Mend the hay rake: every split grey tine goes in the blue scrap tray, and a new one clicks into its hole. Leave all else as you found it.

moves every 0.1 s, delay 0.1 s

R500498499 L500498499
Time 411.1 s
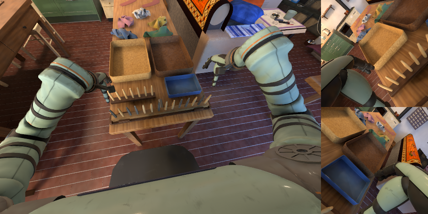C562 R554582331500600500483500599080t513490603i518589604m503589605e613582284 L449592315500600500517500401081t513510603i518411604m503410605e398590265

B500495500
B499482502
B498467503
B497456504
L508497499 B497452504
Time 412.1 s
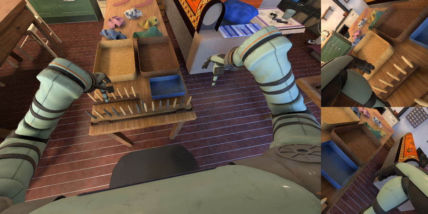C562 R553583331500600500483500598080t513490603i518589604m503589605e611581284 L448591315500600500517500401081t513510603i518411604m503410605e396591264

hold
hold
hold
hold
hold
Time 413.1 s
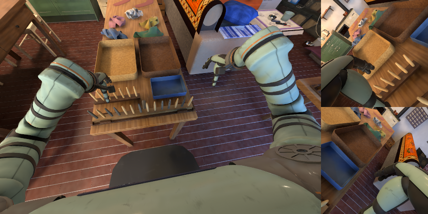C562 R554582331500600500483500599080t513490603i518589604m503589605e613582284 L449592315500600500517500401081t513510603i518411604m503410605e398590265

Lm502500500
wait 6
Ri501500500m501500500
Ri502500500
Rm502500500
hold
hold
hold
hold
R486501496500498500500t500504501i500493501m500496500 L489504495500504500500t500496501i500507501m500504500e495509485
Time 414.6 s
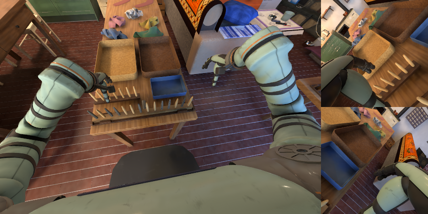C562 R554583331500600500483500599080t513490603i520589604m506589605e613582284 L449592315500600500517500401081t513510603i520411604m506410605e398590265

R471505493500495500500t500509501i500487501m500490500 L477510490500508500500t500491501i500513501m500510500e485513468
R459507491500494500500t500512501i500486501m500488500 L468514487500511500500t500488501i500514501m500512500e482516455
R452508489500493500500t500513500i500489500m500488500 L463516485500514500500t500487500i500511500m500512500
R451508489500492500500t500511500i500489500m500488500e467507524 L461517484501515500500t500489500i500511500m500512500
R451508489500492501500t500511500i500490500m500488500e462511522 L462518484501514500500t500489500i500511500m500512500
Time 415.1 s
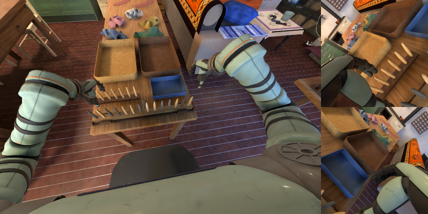C562 R535587327501600500473500596057t513504605i520572606m505575605e601583295 L434599310501600500498500400057t513496605i520428606m506425605e392600240

R451508489500492501500t500513500i500489500m500488500e460511519 L464518484500514501500t500487500i500511500m500512500
R452509489500492501500t500511500i500495500m500489500e459512516 L466517485500514501500t500489500i500505500m500511500
R452509489500492501500t500505500i500495500m500495500e458513512 L476517490500511500500t500495500i500505500m500505500
R452510489500492501500t500503500m500496500e457514508 L487516495500507501500t500497500m500504500
R453509490500492501500t500502499i500497499m500498499e457513503 L495509497t500498499i500503499
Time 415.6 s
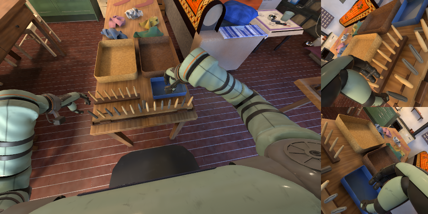C562 R508592321501600500459501591030t513518605i520560606m505560605e579588304 L418609303501600500475501403030t513482605i520440606m506440605e393605221

R453509489500492501500t501513497i500493498m500493498e457513500 Lt501488497i500507498m500507498
R453508489500492501500t500502500i500499500m500499500e458511498 L501498499500500500500t500498500i500501500m500501500
R453509489500492501500t500508498i500496499m500496499 Lt500501501i500498501
R452509489501492501500t499495501i500503501m500503501 Lm500497501
R452509489501492501500
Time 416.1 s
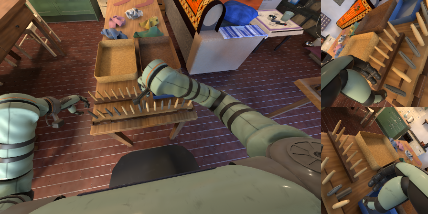C562 R482598316501600500446501584017t513526603i520555604m505555604e556592303 L417611302500600500473500404023t513478604i520443605m506443605e394605220

R452509489500492501500e468493501
R453509489500492502500e473479510
R454508490500492502500e473476510
R454508491500492501500e469484501
R454508490500492501500
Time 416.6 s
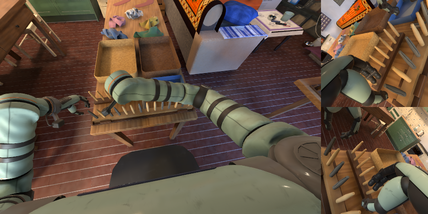C562 R455604310501600500434501575025t512520604i520558605m505559605e538583305 L417611302500600500473500404025t513479605i520442606m506441605e394605220

R456509490500492502500
R468511493500494502500
R481512497500496502500
R492508499 L502498500
R499502500500499501500
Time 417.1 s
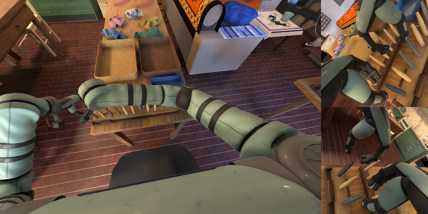C562 R437611307501600500426500567026t512520604i520558605m505559605e527582301 L417611303500600500473500404025t513479605i520442606m506441605e394605221

hold
hold
hold
hold
R502498499 L502497499
R503497498 L503496499
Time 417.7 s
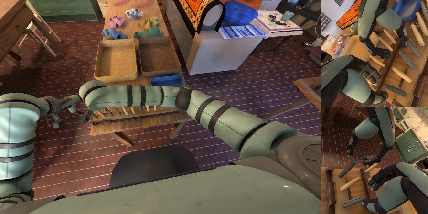C562 R437611307500600500425500567026t512520604i520558605m505559605e527582301 L417611303501600500473500404025t513479605i520442606m506441605e394605220

hold
hold
hold
R502510499 L502511500
R502522499 L503523500e518515493
R502527499 L502527500e521516491
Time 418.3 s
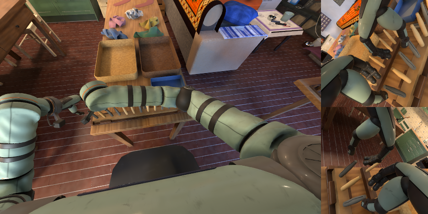C562 R438615306500600500425500567026t512520604i520558605m505559605e528584300 L418614303501600500473500404025t513479605i520442606m506441605e398608219

R502527499 L501527500e519513490
R501520499 L501521499e515509491
R501513499 L501513498e510506494
R501506499 L501505498
L501501499500501501500
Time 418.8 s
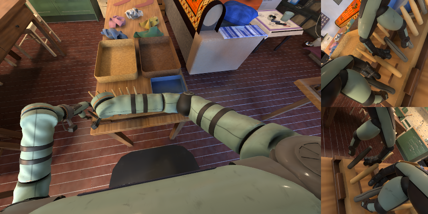C562 R438626306500600500426500567026t512520604i520558605m505559605e529588298 L418626303501600500473500404025t513479605i520442606m506441605e405612215

R501498500
L501498500500500500500
L501498499
hold
Rt500505500i500495500m500495500 Lt500494500i500506500m500505500
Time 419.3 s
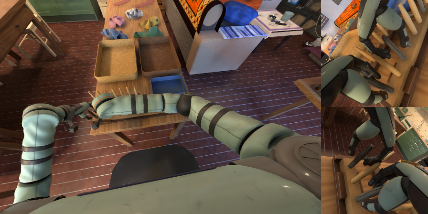C562 R438626306500600500426500567026t512520604i520558605m505559605e529588298 L418626303500600500472500404025t513479605i520442606m506441605e404612215

hold
Ri500494500m500495500 Lt500494500i500506500m500505500
Rt500504500i500494500m500495500 Lt500495500i500507500m500505500
Ri500494500m500495500 Lt500495500i500506500m500505500
Rt500504500i500494500m500495500 Lt500495500i500507500m500506500
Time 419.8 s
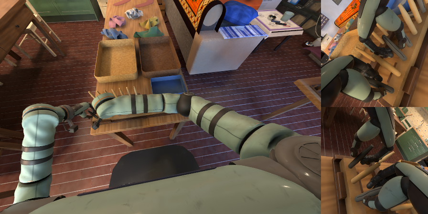C562 R438626306500600500426500567011t512526604i520550606m505551605e529588298 L418626303500600500472500404009t513471605i520450606m506449606e404612215

Rt500504500i500494500m500495500 Li500502499m500506500
Rt501500500i500494500m500495500 Li500504498m500501499
Rt501504499i499497499m500498499 Lt501490496i499507497m499504497
Rt501513496i498495497m499495497 Lt501483494i498510497m499506496
Rt502520492i498492495m499492494 Lt501484494m499507497
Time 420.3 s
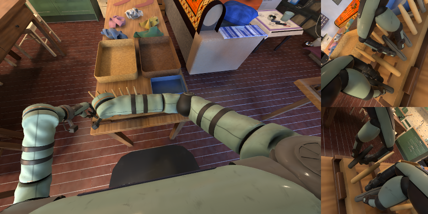C562 R438626306500600500426500567006t513527605i520545606m506548606e529588298 L418626303500600500472500404005t513470605i521453606m505452605e404612215

Rt501514495i499494497m499494496 Li497510497m500507497
R501500500t501514495i499494498m500492496 L501499500t501485494i497510496
R501502500500501500500t501513496 L501502500t501484494
R501503500t501514495m500491496
R501503500t501516494i498494498m499490496 L501499500t502481492i497510496m500508496
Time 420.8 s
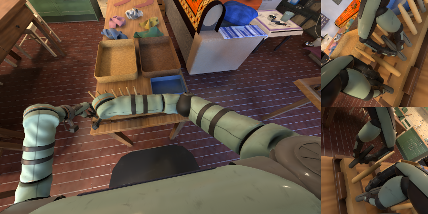C562 R437627307500600500426500567003t513530604i520543605m506548605e529588298 L418627303500600500473500404004t513469605i521454606m505452605e404613215

Rt501518493i498494497m499489495 L501496501t502479491i497511496m499509496
Rt501519492i498494497 L501494500
R502502500 L501492500i497512495
L501491499m500510495
L501489499
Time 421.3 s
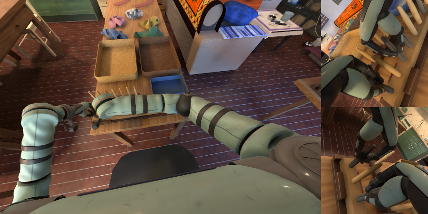C562 R437627307500600500426500567002t513531603i519542604m505548605e529588298 L418625303500600500472500404001t513467604i520455605m504451606e404612216

L500488500m501513493
L500486500
L501488500
R502502500499500500500 L501491500
Lt501483492i499505498m498514493
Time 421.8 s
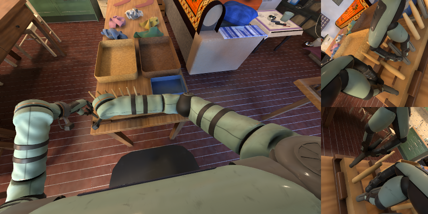C562 R437627307500600500426500567002t514531604i519542604m505548605e529588298 L418620303500600500472500404000t513466604i519458604m507448607e400610218

Rt499518493m499488494
Lm498516491
Lm499518491
R502501500t500509497i500497499m500494498 Lt501485494i499503499m499514493
R502500500t501500500i500501500m501500500 Lt501486495i499502499m499513494
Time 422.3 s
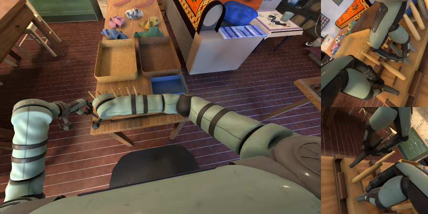C562 R437627307500600500426500567002t513531604i519542604m504548605e529588298 L418620303500600500472500404000t513466604i520459604m506449606e400610218

R502498500t500499500m501501500 Lt501487495
R502497500t500499500i500502500m500502500 Li499501499
R502488500t500498500i500502500m500502500 L502491503t501488495i499501500
R501475499t500498500i500503500m500502500 L503478508500499499500m498512494e492493518
R504465500500501500500t499491500i501512500m500508500 L507475520499498496500t501489496i500501500e492492532
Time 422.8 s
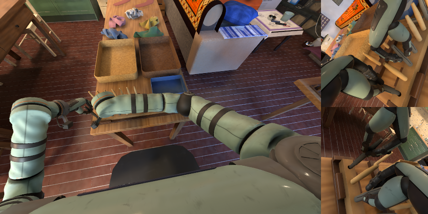C562 R438622306500600500426500567009t514527604i520546605m505551605e529587299 L418616305501600500473500404001t513467604i519458605m506448606e398608221

R509460501500502500500i500513500m500507500 L513484535497497492500e498493545
R521468502500502500500t499495500i500510500 L523491539496496490500t500489496m500513494e506496546
R538483505500502500500t500498500 L536494532497496490500e514500539
R549493507500503500500i500501501 L546496521497495490500e519504530
R552497506500503500500 L551497513497495490500e522506524
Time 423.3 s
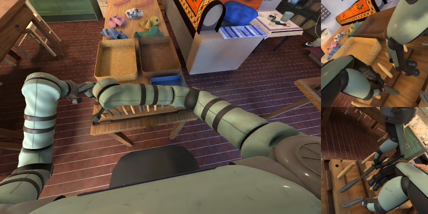C562 R453609309499600500429499570026t513520604i520559605m505558605e540586304 L433611322518598494480497402001t514467604i520458605m506449606e402607243

R551497506500503499500 L552497510497496489500e525507521
R549497508 L551498509497496489500i499500500e528507520
R549498508499502499500 L551499510496495490500e530507519
R551498508499503499500 L551499512496495490500e531505519
R551498508500503499500 L550500514497496489500e532504517
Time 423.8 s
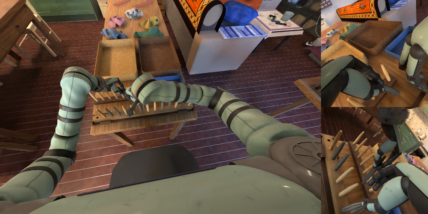C562 R480608314499600500432499574026t513520604i520559606m505558605e565589305 L462611329538592489488493401001t513467604i520458605m506449606e417610254

R551498507500503499500 L549502515497496489500e534504515
R551497507499503499500 L548505517497495489500e526499516
R550497507 L545507521497495489500e517494518
R550498507500502500500 L542509524497495490500e510489520
R550499508500503500500 L541511526497495490500e506484523
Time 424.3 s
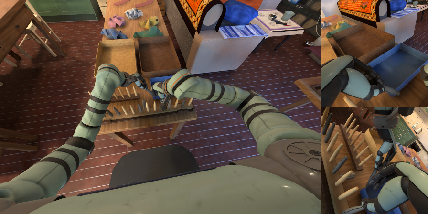C562 R507607318499600500436499577026t513520604i520559606m505558605e593586298 L488614340556582486494487401001t513467604i519458605m506449606e428608264

R550498508500503499500 L540512527497495489500e505481525
R549498507500503499500 L539513527497495489500t500489496i500499500e508480526
R548498507500503499500 L535512525497495490500e511480525
R548498507 L530509521498496491500e513481522
R542499506500502500500e532474471 L520506514499497494500e510486515
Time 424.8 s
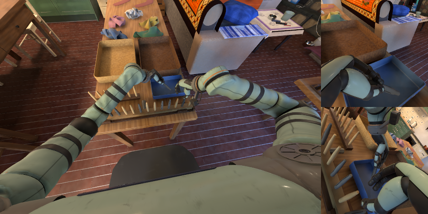C562 R531607323500600500439500579026t513520604i520559606m505558605e613578286 L507621353570570486499481402001t513467604i520457605m506449606e432599276

R531499505500502500500e522479479 L508502506500498497500
R518499503
L497498500
hold
R499499499
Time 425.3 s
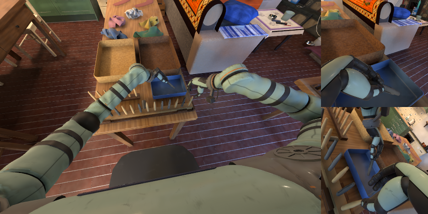C562 R543607325499600500441500581026t513520604i520559606m505558605e624569275 L511622356573567487500481402001t513467604i520457605m506449606e435595279

hold
hold
hold
R498498498 L498498498
hold
hold
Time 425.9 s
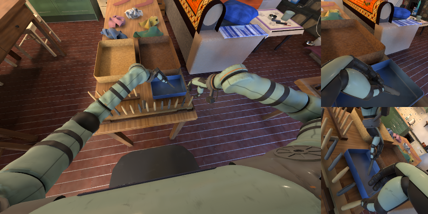C562 R543607325500600500441500581026t513520604i520559606m505558605e624569275 L511622356573567487500481402001t513467604i520457605m506449606e434596279

L499498499
R499499499
L500499497
L503501489501499503500e496499500
L506504483501499507500e494498500
L505511487501499507500e499500500
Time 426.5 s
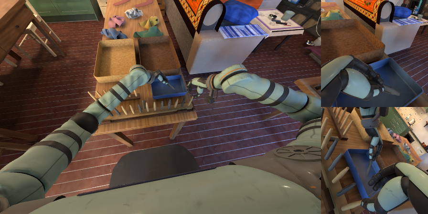C562 R543607325500600500441500581026t513520604i520559606m505558605e624570275 L512623352570571488502482402001t513467604i520457605m506449606e433596279

L502517494501500505500e503502499
L500515498
L499509499500500501500
L498504499
hold
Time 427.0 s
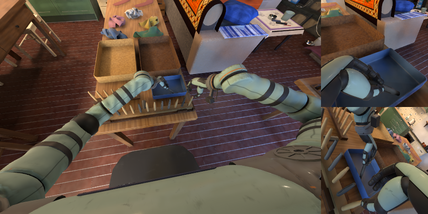C562 R543607325500600500441500581026t513520604i520559606m505558605e624570275 L513630351566574489503482402001t513467604i520457605m506449606e434597278

hold
L500498499
Lt499492497m499510495
Lt500497499m499503499
L499497499t500501500m500499500
Lt500501500i500498500m500499500
Lt500502500i500497500m501499500
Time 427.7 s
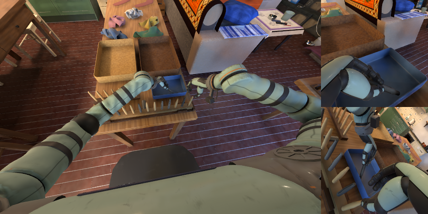C562 R543607325500600500441500581026t513520604i520559606m505558605e624570276 L513630351566574489503483402004t513468604i520457605m506447607e434597278

Lt500502500i500496500m500498499
Lt500506500i500492500m500495499
Lt500510500i500488500m499493499
Lm499496500
Li500493501
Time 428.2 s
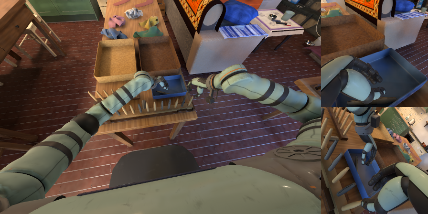C562 R543607325500600500441500581026t513520604i520559606m505558605e624570276 L513630351566574489503483402019t513476604i520446605m506441605e434597278

hold
hold
hold
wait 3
L499495499
L496484498501501502500
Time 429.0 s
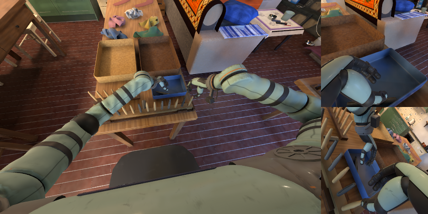C562 R543607325500600500441500581026t513520604i520559606m505558605e624570276 L513630351566574489503482402025t513479604i520441606m505441606e434597278

L490473497502503505500
L475475495503504507500
L460483493503504508500
L452489491503505509500
L451491490503505509500
